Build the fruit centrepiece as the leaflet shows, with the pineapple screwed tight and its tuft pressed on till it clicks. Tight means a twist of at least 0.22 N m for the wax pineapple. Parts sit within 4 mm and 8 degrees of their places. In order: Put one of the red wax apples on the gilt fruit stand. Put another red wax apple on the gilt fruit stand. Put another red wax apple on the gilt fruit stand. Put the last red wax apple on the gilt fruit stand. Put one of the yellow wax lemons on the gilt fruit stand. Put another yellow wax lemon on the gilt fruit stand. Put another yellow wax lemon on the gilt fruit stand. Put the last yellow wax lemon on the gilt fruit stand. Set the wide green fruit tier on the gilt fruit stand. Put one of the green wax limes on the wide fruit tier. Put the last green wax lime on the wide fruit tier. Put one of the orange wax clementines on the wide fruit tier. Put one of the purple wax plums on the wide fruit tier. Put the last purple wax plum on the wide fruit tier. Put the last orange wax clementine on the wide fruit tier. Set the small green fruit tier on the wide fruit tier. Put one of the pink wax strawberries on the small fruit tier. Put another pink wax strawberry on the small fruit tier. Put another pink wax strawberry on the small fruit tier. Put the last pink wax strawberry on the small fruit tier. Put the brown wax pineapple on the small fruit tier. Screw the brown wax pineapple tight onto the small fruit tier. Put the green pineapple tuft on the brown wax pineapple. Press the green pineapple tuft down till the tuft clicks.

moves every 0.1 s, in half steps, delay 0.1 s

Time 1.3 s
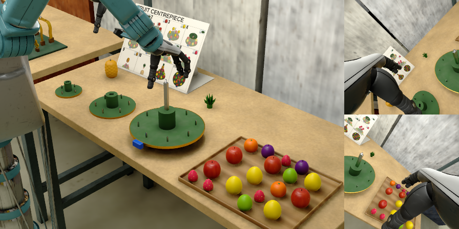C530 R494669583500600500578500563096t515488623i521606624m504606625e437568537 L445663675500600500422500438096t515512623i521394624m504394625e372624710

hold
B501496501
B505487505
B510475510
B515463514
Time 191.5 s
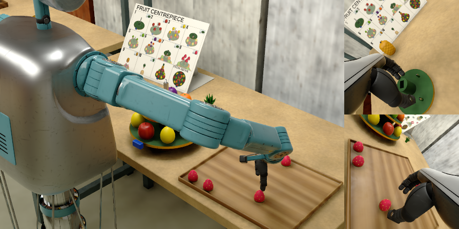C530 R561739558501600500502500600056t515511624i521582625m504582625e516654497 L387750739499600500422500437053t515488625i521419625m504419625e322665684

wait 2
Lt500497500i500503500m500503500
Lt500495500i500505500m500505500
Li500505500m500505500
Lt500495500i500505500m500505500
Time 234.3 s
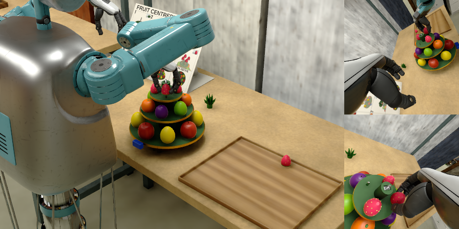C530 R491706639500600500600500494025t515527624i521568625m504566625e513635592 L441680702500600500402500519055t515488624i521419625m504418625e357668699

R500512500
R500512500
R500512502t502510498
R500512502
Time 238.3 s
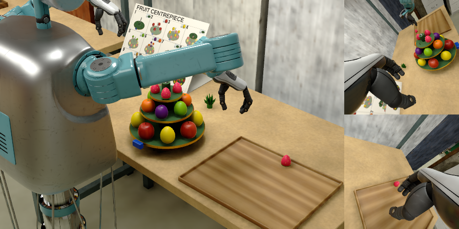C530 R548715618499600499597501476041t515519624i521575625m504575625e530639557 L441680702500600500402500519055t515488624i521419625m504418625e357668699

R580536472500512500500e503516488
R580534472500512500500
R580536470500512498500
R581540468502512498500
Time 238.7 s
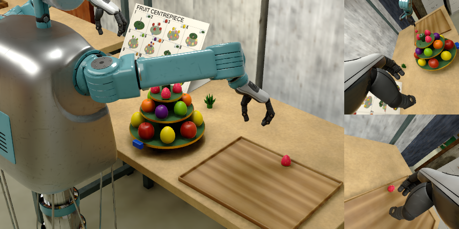C530 R565722612499600499595501468041t515519624i521575625m504575625e531643554 L441680702500600500402500519055t515488624i521419625m504418625e357667699

R582540472502512498500
R578544474500512498500
R564554479500510498500
R547562485500508500500e494542532
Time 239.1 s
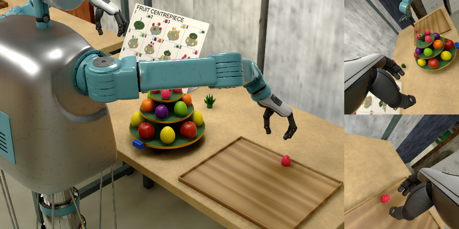C530 R583731605499600499591500459041t515519624i521575625m504575625e531651555 L441680702500600500402500519055t515488624i521419625m504418625e357667699

R529562492e492540531
R514556499500502498500
R504542500
R500534498
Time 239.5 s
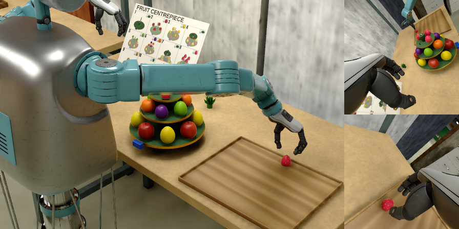C530 R590745603499600499590500456041t515519624i521575625m504575625e529661562 L441680702500600500402500519055t515488624i521419625m504418625e357668699

R500518500
hold
hold
R500500500
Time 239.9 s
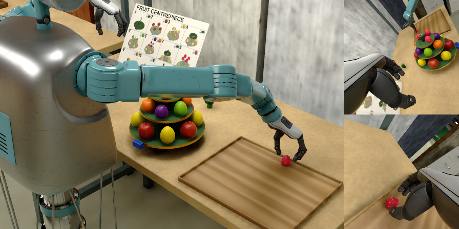C530 R590748603500600499590500456041t515519624i521575625m504575625e529663563 L441680702500600500402500519055t515488624i521419625m504418625e357668699

hold
R500502500
R498510500
R498520500
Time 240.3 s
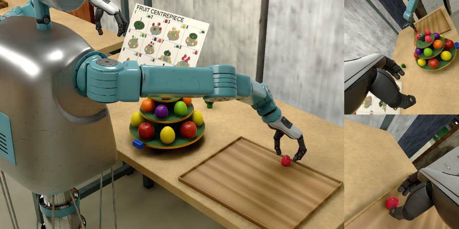C530 R590749603500600499590500456041t515519624i521575625m504575625e529664563 L441680702500600500402500519055t515488624i521419625m504418625e357668699

R498526498502500500500
R500524498
R500518498
R500514500
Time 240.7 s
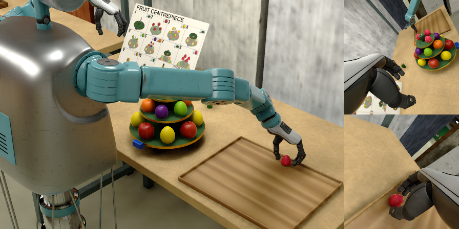C530 R589753602500600500590500456041t515519624i521575625m504575625e528666564 L441680702500600500402500519055t515488624i521419625m504418625e357668699

hold
hold
hold
R500500500t500505500i500495500m500496500
hold
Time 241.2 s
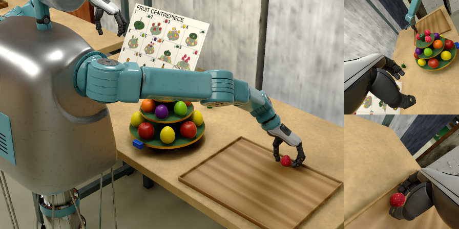C530 R589755602500600500590500456040t515519624i521574625m504574625e527668565 L441680702500600500402500519055t515488624i521419625m504418625e357668699

Rm500496500
Rt500504500i500495500m500496500
Rt500504500m500496500
Rt500504500i500495500m500496500
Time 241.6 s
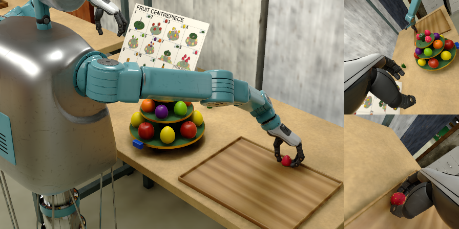C530 R589755602500600500590500456030t515524624i521569625m504570625e527668565 L441680702500600500402500519055t515488624i521419625m504418625e357668699

Rt500499500i500501500m500496500
Ri500501500m500496500
Rm500496501
Rt500504499i500497499m501500500
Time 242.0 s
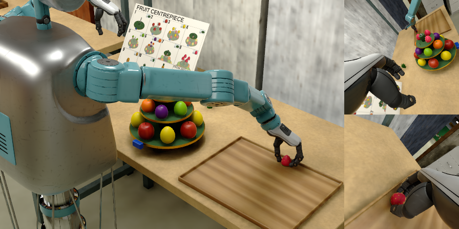C530 R589755602500600500590500456029t515523625i521569626m504565625e527668565 L441680702500600500402500519055t515488624i521419625m504418625e357668699

Rt501510498i500494499m500500499
hold
Rm500498499
R500492500t500510498i499493498m500496499
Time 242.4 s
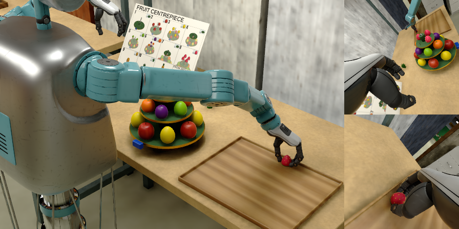C530 R589755602500600500590500456026t515526624i521568625m504566625e527668565 L441680702500600500402500519055t515488624i521419625m504418625e357668699

R498476500
R498458500t500510498i499492498
R500444500e513456483
R496432504500498500500t501511498
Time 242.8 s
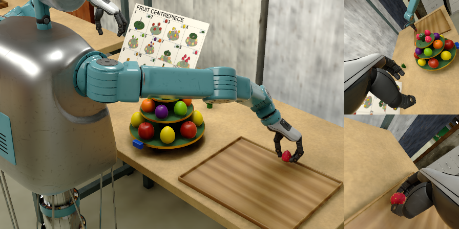C530 R589747603500600500590500456025t515526624i521567625m504565625e529662562 L441680702500600500402500519055t515488624i521419625m504418625e357668699

R487422509498492500500
R470420520500486500500
R456424531500484500500t501513497i500491498m501496499
R443434538500484502500t501515496i500490497m501495498e503452490
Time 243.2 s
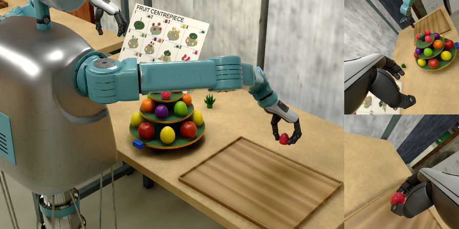C530 R584730606501600500593499464025t515526624i521567625m504565625e531650555 L441680702500600500402500519055t515488624i521419625m504418625e357668699

R435446543500484502500
R431452545500484502500
R431454545500484500500
R431454545500486500500
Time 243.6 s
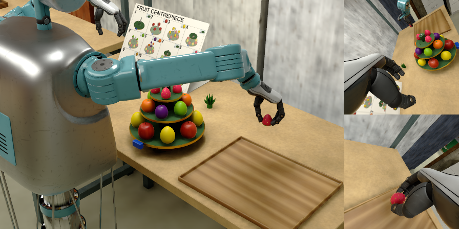C530 R571721615500600500596500473025t515526624i521567625m504565625e531644555 L441680702500600500402500519055t515488624i521419625m504418625e357668699

R431454545498486502500e493468520
R431452545498484502500e490466521
R429452543500484502500t501510498i500493499m500497499e490470521
R429452543500484500500e490474521
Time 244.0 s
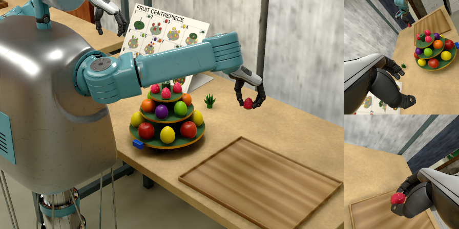C530 R557710624500600500599500484025t515526624i521567625m504565625e530638558 L441680702500600500402500519055t515488624i521419625m504418625e357668699

R431452545500484500500e488474527
R430452547500484502500i499493498e484470533
R428462547500484502500e481474537
R428466551500484500500
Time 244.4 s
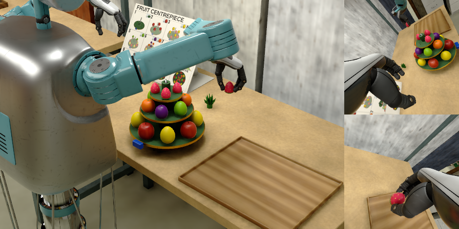C530 R542701634500600500600500496025t515526624i521567626m504565625e527632564 L440680702500600500402500519055t515488624i521419625m504418625e357668699

R426472551500484500500t502511497
R424482551500484502500
R422488554500484500500
R420490556500484500500e466490558
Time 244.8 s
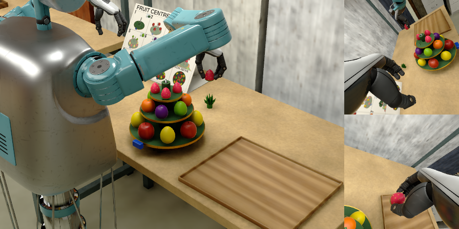C530 R524695646500600500600500509025t516526624i521567625m504565625e521629576 L441680702500600500402500519055t515488624i521419625m504418625e357668699

R418492556500484500500e462490559
R416492550500486500500e462492553
R413496540500490502500e460496553
R412504526500494502500
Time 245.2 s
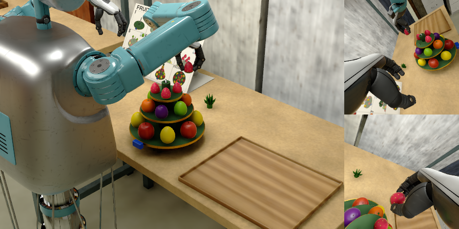C530 R508694656500600500598500518025t516526624i521567625m504565625e515627586 L441680702500600500402500519055t515488624i521419625m504418625e357668699

R417512512t500510498
R434526503
R456540499
R478546498
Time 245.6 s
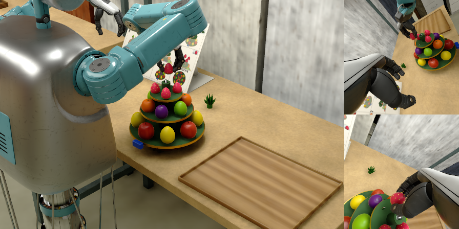C530 R493698659500600500598500520025t515526624i521567625m504565625e508628595 L440680702500600500402500519055t515488624i521419625m504418625e357668699

R492542499
R498530500
hold
hold
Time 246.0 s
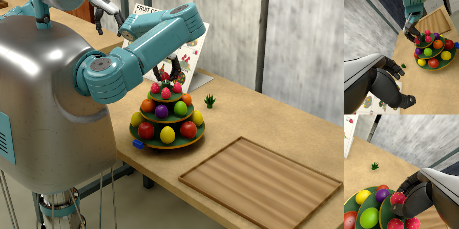C530 R491705659500600500598500520025t515526624i521567625m504565625e507633598 L441680702500600500402500519055t515488624i521419625m504418625e357668699

R500500498
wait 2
R502502500
R504504498
R502508498
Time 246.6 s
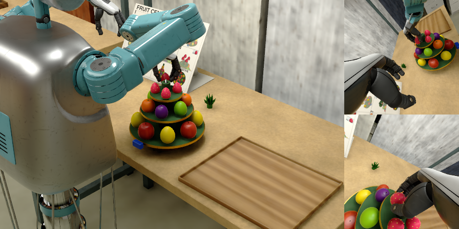C530 R491706658500600500598500520025t515526624i521567625m504565625e508634597 L441680702500600500402500519055t515488624i521419625m504418625e357668699

R502510500
R500512500
R500512500e496500504
R500512500
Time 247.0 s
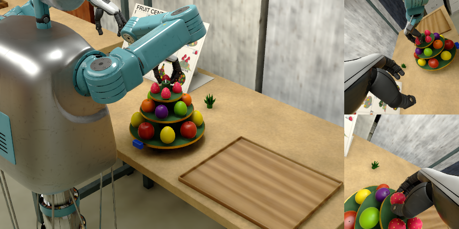C530 R491708658500600500598500520025t515526624i521567625m504565625e507635598 L441680702500600500402500519055t515488624i521419625m504418625e357668699

R500510500
R500510500
R500508500
hold
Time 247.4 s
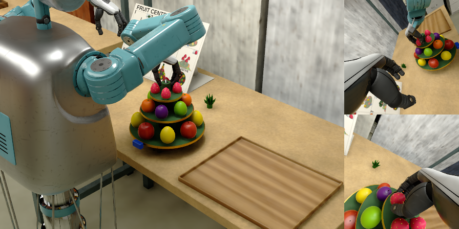C530 R491710658500600500598500520025t515526624i521567625m504565625e507635598 L441680702500600500402500519055t515488624i521419625m504418625e357668699

R500502500
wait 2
Rt501505499i500496499m500499499
Rt500501500i500500501m500500501
Rt500499500i500501500m500501500
Rt500498500i500502500m500502500
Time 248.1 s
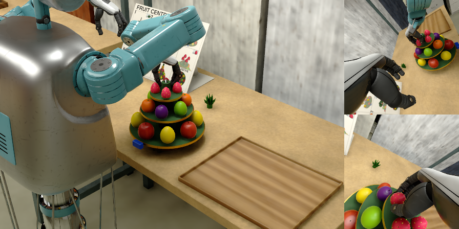C530 R491710658500600500598500520027t515525624i521568626m504566625e507636598 L441680702500600500402500519055t515488624i521419625m504418625e357668699

Rt500498500i500502500m500502500
R500502500t500497500i500503500m500503500
Rt500494500i500506500m500508500
Rt500495500
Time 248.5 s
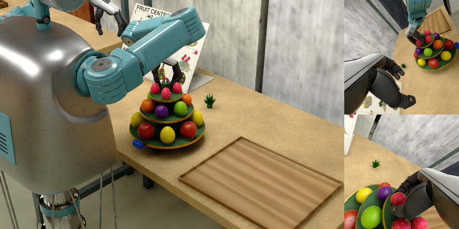C530 R491710658500600500598500520032t515522624i521570626m504568625e507636598 L441680702500600500402500519055t515488624i521419625m504418625e357668699

hold
hold
hold
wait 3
R500484502 L497504510500496500500t500505500i500494500m501495500
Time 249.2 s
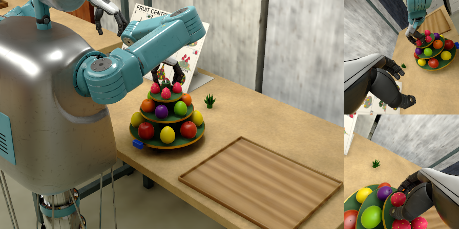C530 R491710658500600500598500520042t515518624i521575626m504575625e507636598 L441680702500600500402500519055t515488624i521419625m504418625e357668699

R500466502 L495510520500490500500t500510500i500490500m501490500
R502448500 L494514528500486500500
R508440497500498500500 L494516534500484500500
R521444493500492500500 L491518539500480500500
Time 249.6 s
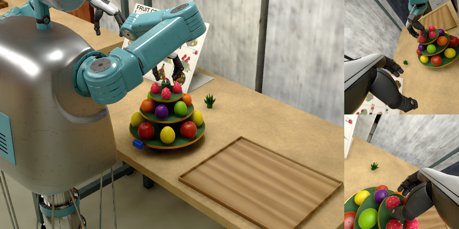C530 R491702658500600500598500520042t515518624i521575626m504575625e508633597 L440682706500600500401500512073t515497624i521409625m504409625e356668699

R533458490500484500500 L489520543500478500500
R537472491500474500500e529476456 L487520545500476500500
R537484491500468500500 L487520545502476500500
R535490493500464500500 L487520545502476500500
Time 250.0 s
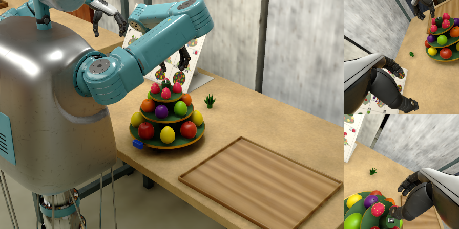C530 R498694656500600500594500534042t515518624i521575626m504575625e512627590 L437686715500600500400500496074t515498624i521409625m505408625e352669698

R535494493500464500500 L488520547500474500500
R537498491500464500500 L486520549500474500500
R535500487500466500500 L486520547500476500500
R533502484500466500500 L486520547500476500500
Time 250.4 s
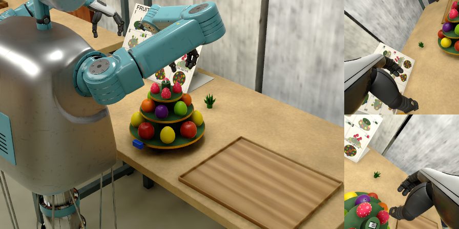C530 R505693654500600500582500557042t515518624i521575626m504575625e519627579 L435690725500600500403500477074t515498624i521409625m505408625e350670697

R531504482500466500500 L488520547500474500500
R532504480500464500500e524506444 L488522549502474500500
R532504480500464500500e522506443 L488522549502476500500
R530504478500466500500e520510445 L488522547500476500500
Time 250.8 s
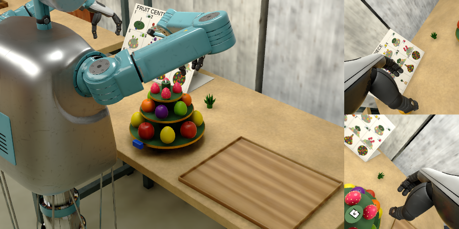C530 R512694650500600500564500577042t515518624i521575626m504575625e525628567 L432695736500600500408500460074t515498624i521409625m505408625e349670697

R528508476500466500500e518514445 L488520547500476500500
R526510474500466500500e516516447 L491522545502476500500
R524506474500464502500e512512449 L493522546502476500500
R522506474500464502500 L493526544500474500500
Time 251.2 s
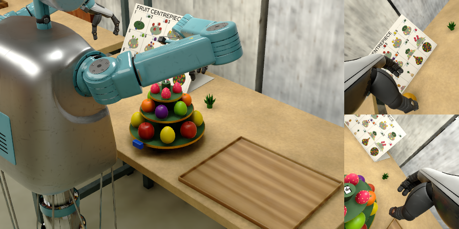C530 R518695645500600500540500592042t515518624i521575626m504575625e529631553 L430700747500600500418500443075t515498624i521409625m505408625e351671697

R522510474500466500500 L495532544500474500500
R524508474500466500500 L497532542502476500500
R524508474500464500500 L497534540502476502500
R524508474500464500500 L497534540502474500500
